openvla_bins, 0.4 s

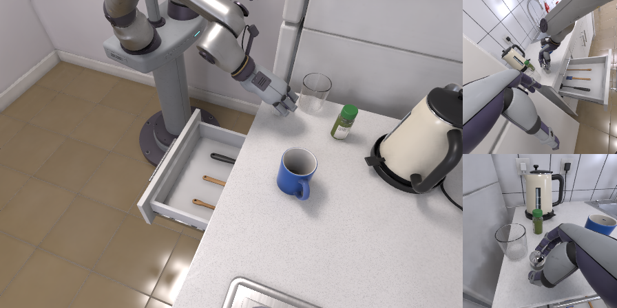R 142 -158 816, 39 16 91, 70 59 -41, 43, tips 17 21 137, 25 82 139, 5 80 138, -14 80 134. L 37 -504 867, -3 58 81, -47 -72 50, 106, tips 17 12 136, 28 -115 137, 5 -116 138, -18 -116 134. Camera 917, 3 -58 -81

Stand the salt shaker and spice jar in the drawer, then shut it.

128 127 128 128 128 128 41 128 129 128 128 123 128 128 126 128 129 122 128 128 128 128 128 128 128 255 128 128 128 128 128 128 128 128 128 128 128 128
